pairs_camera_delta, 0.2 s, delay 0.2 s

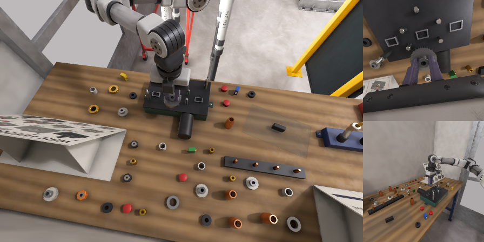R -32 -83 584, 0 46 89, 99 14 -7, 23. Base. Camera 609, 0 -44 -90

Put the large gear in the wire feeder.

position x=+17 y=-74 z=+35 rotation rx=+0.4 ry=+0.1 rz=-0.1 grip=-10
